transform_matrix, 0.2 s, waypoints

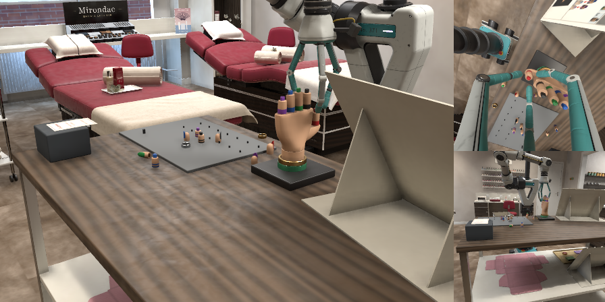R 363 44 1017, -2 2 -100, 99 -11 -2, 35, tips 0 -24 200, 21 12 199, -21 12 200. Base. Camera 1196 757 1285, -59 -74 -33, -78 63 -2
matrix: 0.110 0.994 -0.017 0.363 0.994 -0.109 0.020 0.044 0.018 -0.019 -1.000 1.017; gripper: 0.035; thumb: 0.000 -0.024 0.200; index: 0.021 0.012 0.199; middle: -0.021 0.012 0.200
base: 0.000 0.000 0.000

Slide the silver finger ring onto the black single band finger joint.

matrix: 0.118 0.993 -0.011 0.364 0.993 -0.118 0.014 0.043 0.013 -0.013 -1.000 1.052; gripper: 0.036
